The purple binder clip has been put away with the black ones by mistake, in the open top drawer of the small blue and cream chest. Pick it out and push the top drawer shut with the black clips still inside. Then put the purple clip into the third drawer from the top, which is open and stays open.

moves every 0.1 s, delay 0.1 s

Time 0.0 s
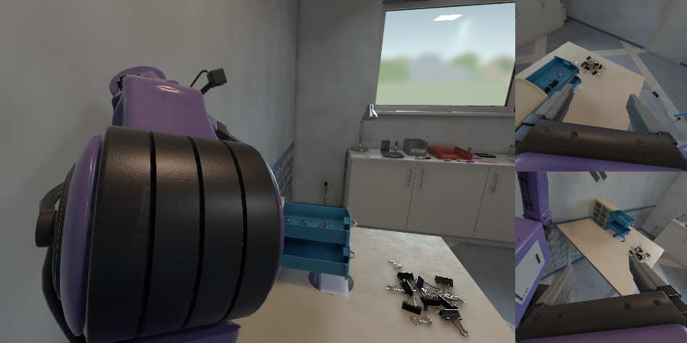C516 R573540244464542583574458553094e587565130 L500531364582555515515503401094e488516281

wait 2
L502500502
L506500506500499499500
L511501511500499497500e499500504
L515501516500498496500e498500506
L519502520500497495500e498500508
L523502525500496494500e499500510
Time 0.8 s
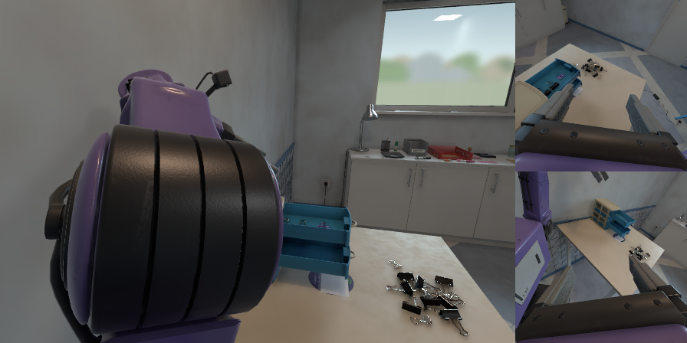C516 R573540244464542583574458553094e587565130 L503532368583553515516503401094e488516282

L528504529500495493500e499500512
L532504533500494492500e499500513
L535506537500493492500e499500515
L537508540500492492500e498501516
L540510543501490492500e498502517
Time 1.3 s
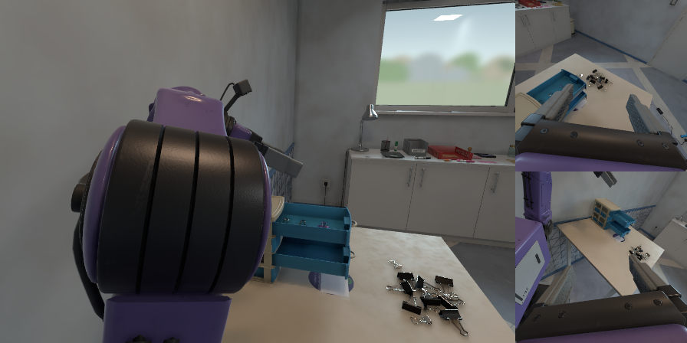C516 R573540244464542583574458553094e587565130 L515533380587545521523500403094e487516287

L542512544501489492500e498502518
L543514545502487492500e498503518
L543516545502486492500e498503519
L543517544502485493500e498504520
L542518543502484493500e498504521
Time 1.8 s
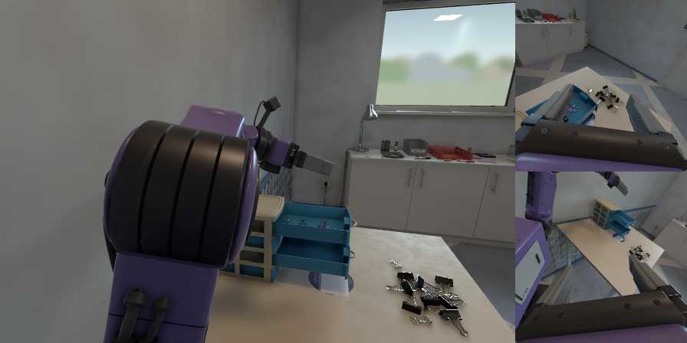C516 R573540244464542583574458553094e587565130 L535539401587533537540498408094e486518298

L540519541501482494500e497505521
L538520538501481495500e497506521
L536520534501480496500e496506521
L532520530501480497500e496507521
L528518525500479498500e495507521
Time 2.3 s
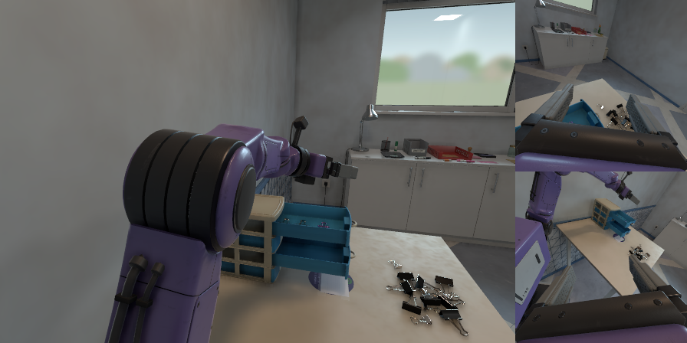C516 R573540244464542583574458553094e587565130 L550547416578527556559495419094e485520305

L523517521499479499500e495508520
L519516517498478500500e494509521
L514514514498479502500e493510522
L508512511497479504500e492511523
L502510509496481505500e491512524
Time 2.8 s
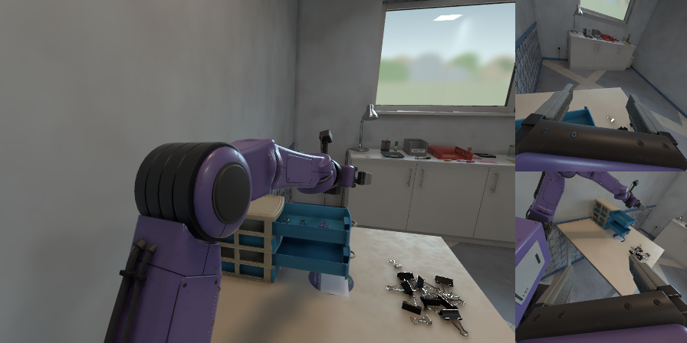C516 R573540244464542583574458553094e587565130 L560554425558527577580494441094e483523314

L496510507494482507500e491514525
L491511505492484508500e490516525
L486513502489485509500e489516525
L483515499486487509500e489516523
L481515495484489509500e489516521
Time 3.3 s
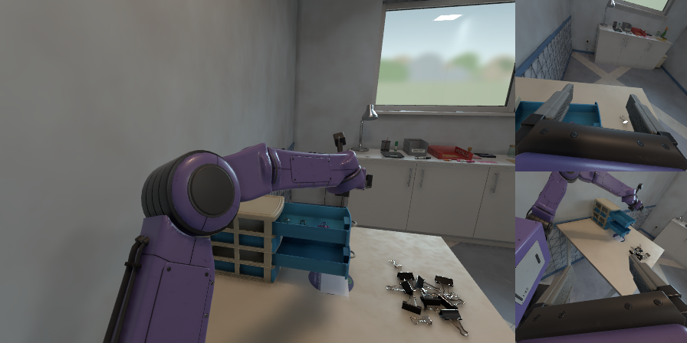C516 R573540244464542583574458553094e587565130 L559559428534539586593499464094e479529325

L480516491482491508500e490516519
L480515489481494508500e490516518
L480515487480496507500e490516516
L481514487480498506500e491515515
L482513486481500504500e491514513
